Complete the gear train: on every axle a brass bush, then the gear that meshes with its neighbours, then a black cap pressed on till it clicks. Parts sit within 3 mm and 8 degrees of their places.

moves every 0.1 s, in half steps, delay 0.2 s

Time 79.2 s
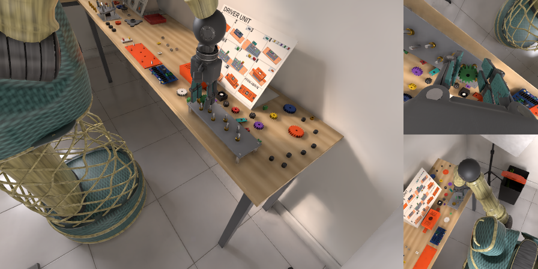C549 R506610390500600499419501558043e455443395

R500514503
hold
R498500501
hold
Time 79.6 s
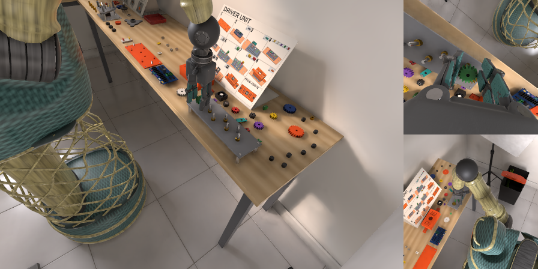C549 R504614393500600500420500560043e459445396

hold
hold
hold
hold
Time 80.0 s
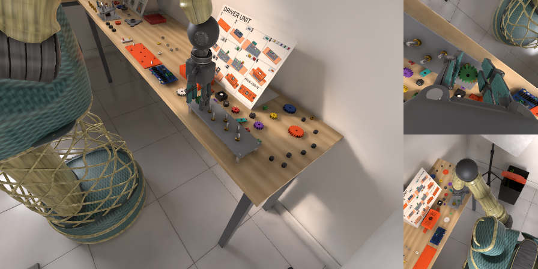C549 R504614393500600500420500560043e459445396

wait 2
R502502499
R503504498
R503506498
R502506499
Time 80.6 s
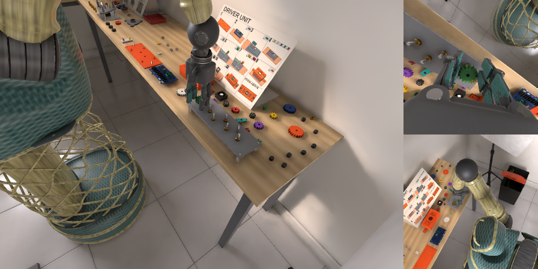C549 R504615393500600500420500560043e459446395

hold
hold
hold
R500504500
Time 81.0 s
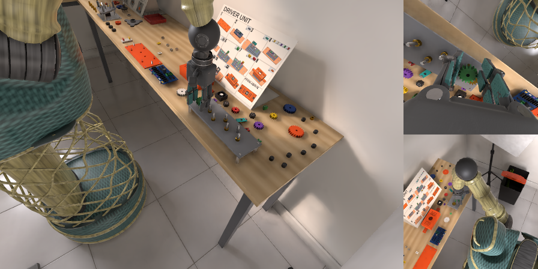C549 R505616392500600500420500560043e461446395

R500510500
R500514500
R500516500
R500516500502502499500
R500514500
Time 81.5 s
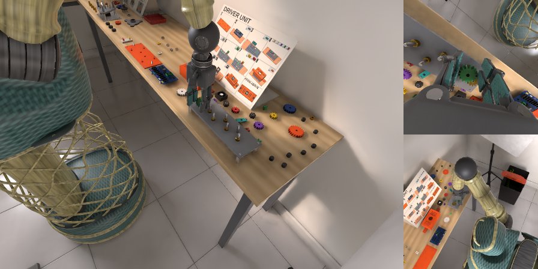C549 R505618392500600500420500559043e464448395

R500514500
R500514500
hold
hold
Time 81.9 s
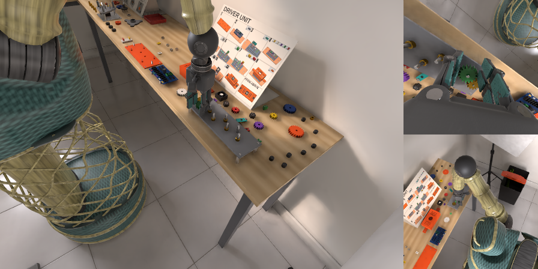C549 R505621392500600500420500560043e467449394

R500502500498500501510
R500500500498500501509
hold
hold
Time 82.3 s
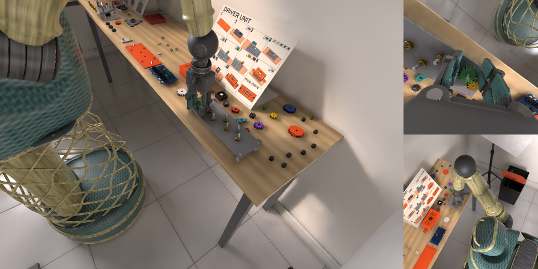C549 R505622392500600500420500560049e468450394

hold
hold
R500480500
R506462501500498500497
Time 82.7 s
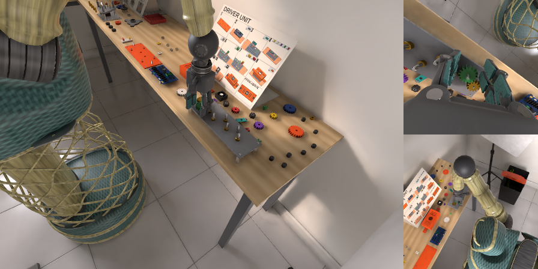C549 R505622392500600500420500560052e468450394

R534458503500492500500e472484498
R567466504500488500496
R594484504500484500500
R602498505500482500500
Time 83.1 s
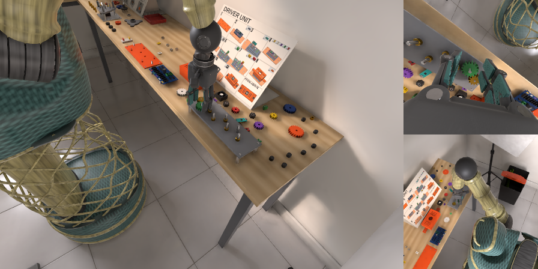C549 R510614393500600500418500557048e463447394

R604506504500482500500
R604508504499482498495
R607510504500482497500
R605508505500482497500
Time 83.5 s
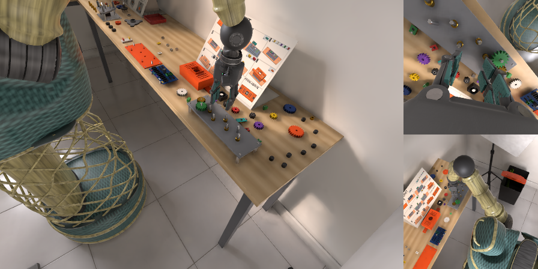C549 R529614394499600500412499547048e471451394

R604508504500480500500e560538484
R604508504500480500495
R605510505500482497500
R605510505500482497500
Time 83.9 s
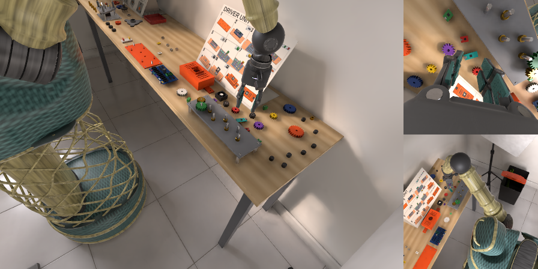C549 R552616394499600500406499534043e483460393

R604508507500482497500
R604508504500482497495
R604508504502482499500
R604510504502482499500e556560479
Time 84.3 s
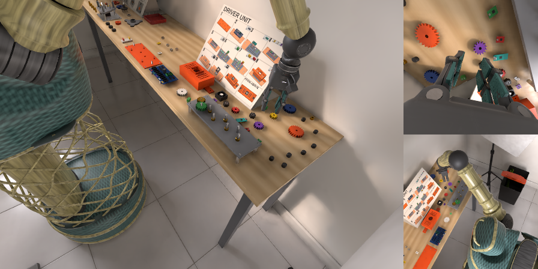C549 R575618396500600500402500521038e496470391

R604512504500482497500e556564482
R602518505500480497496e555572485
R594528506500482497500e556578489
R582540505499484498500e552580490
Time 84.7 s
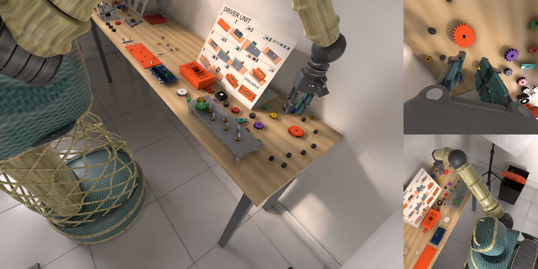C549 R598620396499600500400499507033e508483388

R550542504500488497500e537560493
R518540502
R502524503500498497500
R497512502
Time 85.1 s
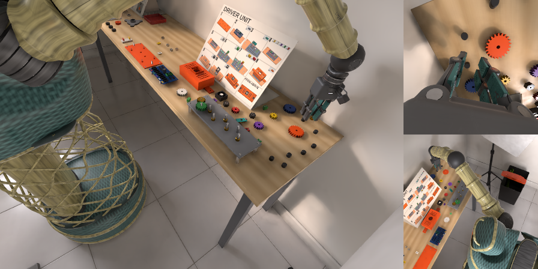C549 R616629397499600500400499495029e519501386

hold
hold
hold
hold
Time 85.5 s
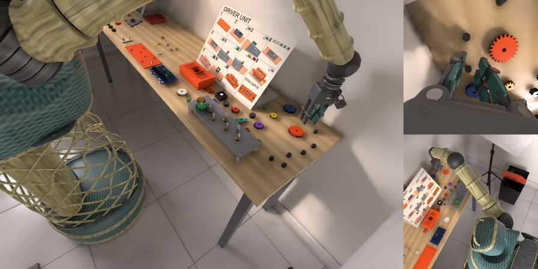C549 R616632397500600500400500494029e520502386

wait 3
R501504502
R501510502
R500516500
R498514501
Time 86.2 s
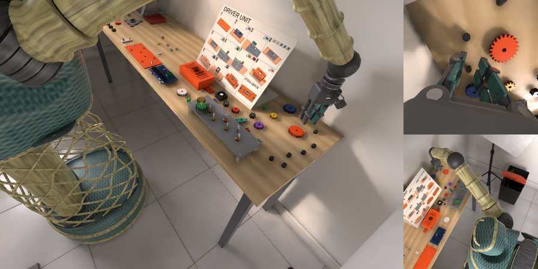C549 R616632397500600500400500494029e520502386

R498510501
R498506501
R497504500
hold
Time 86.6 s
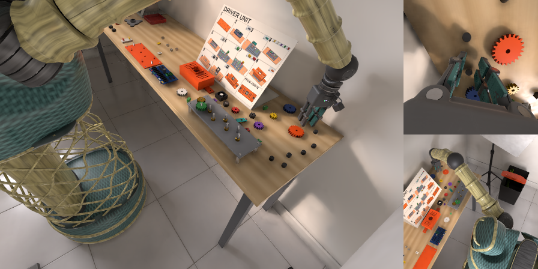C549 R616635397500600500400500494029e521505386

hold
R500498500500500500471
hold
hold
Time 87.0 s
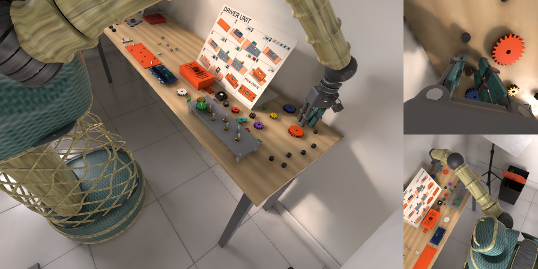C549 R616636397500600500400500494029e521505386

hold
hold
hold
R494478502
R484458502500498500500
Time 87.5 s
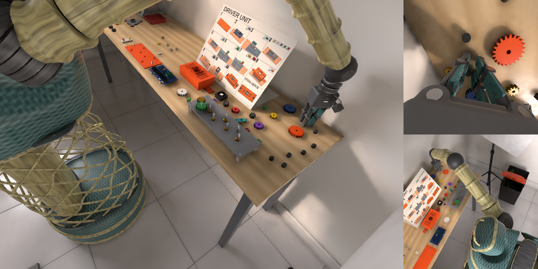C549 R616636397500600500400500494015e521505386

R454444498
R422444497500498500500
R402452497
R393464496500498503500
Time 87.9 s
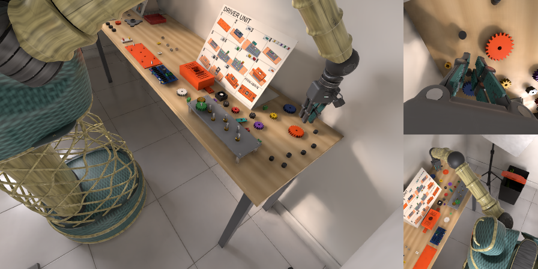C549 R611629397500600500400500494015e517497386

R390472495500496503500
R392474497e444428494
R390474495e443432492
R389476496500498503500e442436495
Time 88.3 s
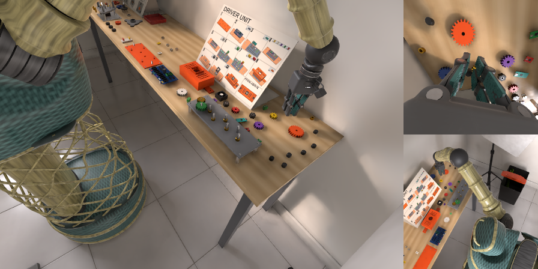C549 R589621396501600500400501492015e505478385

R390476498500496503500e439442497
R392476497e436444497
R390476495498498501500e435446495
R390476495498498501500e435448495
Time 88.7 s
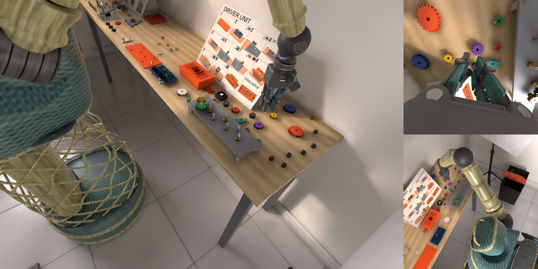C549 R566616395501600500401501490015e492464384

R389476496e433450496
R392476497500498503500e432454495
R392476497501496502500e430456496
R389480496e429460494
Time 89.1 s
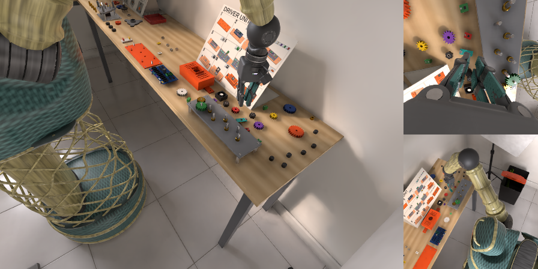C549 R542610394501600500401501489015e477452382

R392484497498498501500e432464495
R400492498498498501500e443472497
R429506497500498503500e473486500
R462522498
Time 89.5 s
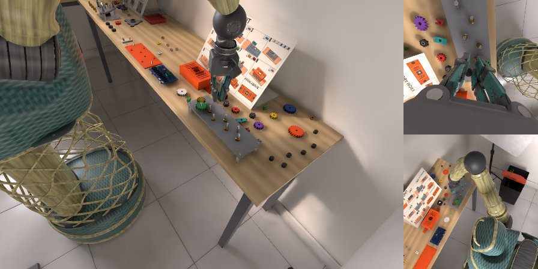C549 R518606393501600500401501486015e461443381

R487524499
R498516501
R498504501
hold
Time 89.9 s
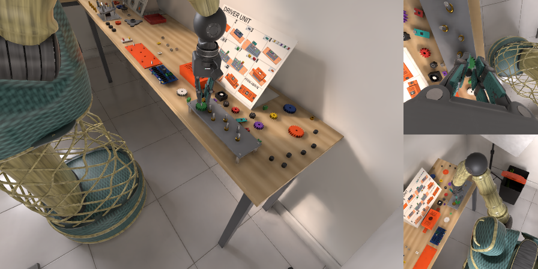C549 R508609393500600500401500485015e459442382

R500500500
hold
hold
hold
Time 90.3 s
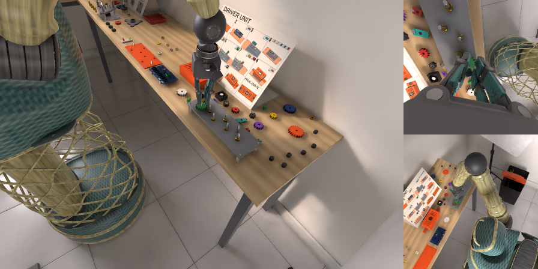C549 R508610393500600500401500486015e460443382

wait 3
R500512500
R501526502
R501530502
R500522500
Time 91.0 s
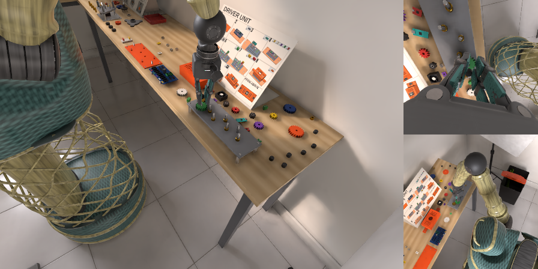C549 R508611393500600500401500486015e461443382

R499510498
hold
hold
hold
